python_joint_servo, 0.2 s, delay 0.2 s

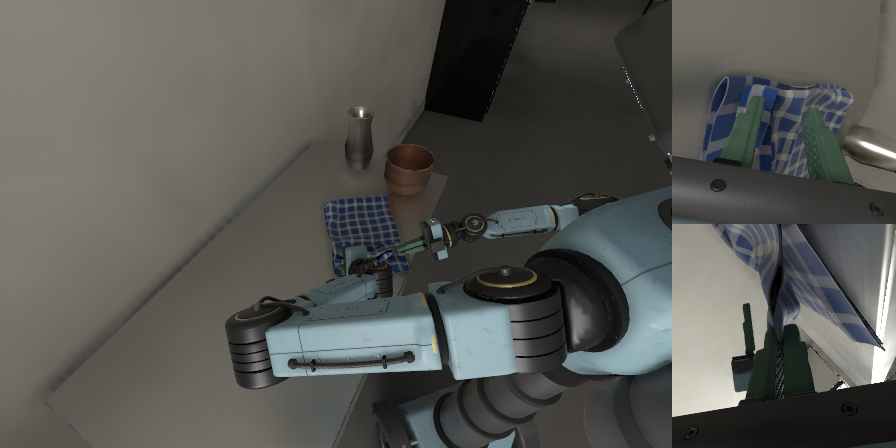R joints 46 19 -86 87 -64 12 -134, 388 146 52, 13 95 -28, -48 -19 -86, 3. L joints 48 71 -95 129 -10 -66 1, 406 323 55, 79 13 -59, 61 -11 79, 33. Torso joints 409. Camera -74 482 743, 65 -20 -73, -30 -96 -1
right.servo_j([0.806, 0.333, -1.504, 1.523, -1.109, 0.202, -2.334])
right.gripper.move(0.003)
left.servo_j([0.846, 1.231, -1.658, 2.247, -0.174, -1.156, 0.009])
left.gripper.move(0.033)
torso.move(0.409)

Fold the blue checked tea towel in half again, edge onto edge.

right.servo_j([0.807, 0.334, -1.505, 1.524, -1.109, 0.201, -2.334])
right.gripper.move(0.000)
left.servo_j([0.810, 1.303, -1.667, 2.338, -0.223, -1.180, 0.027])
